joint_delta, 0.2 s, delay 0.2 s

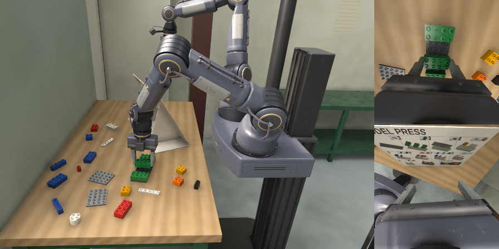R joints -37 1 -51 99 -19 75 -38, 367 -367 1161, 0 0 -100, 48 -88 1, 110. L joints -7 63 13 94 -51 41 -42, 468 46 841, 0 0 -100, -98 18 0, 62. Torso joints 591. Base. Camera 377 935 1439, -8 -90 -43, -100 7 4

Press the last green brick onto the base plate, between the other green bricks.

L497511495498495492506490 B500500500
